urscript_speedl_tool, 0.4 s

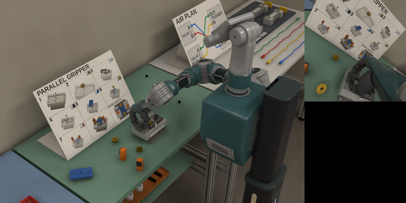R -54 1096 1354, 1 100 0, -72 0 69, 30, tips 15 23 124, 24 67 125, 7 69 125, -10 43 56, -22 42 51. Base. Camera 1162, 0 59 81, 100 0 0

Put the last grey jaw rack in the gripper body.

speedl(in_tool([0.001, 0.000, 0.013, 0.00, 0.00, 0.01]), a=5)
rq_move(214)
set_thumb([0.000, 0.000, 0.000])
set_index([0.000, 0.000, 0.000])
set_middle([0.000, 0.000, 0.000])
set_ring([0.000, 0.000, 0.000])
set_little([0.000, 0.000, 0.000])
set_base([0.000, 0.000, 0.000])
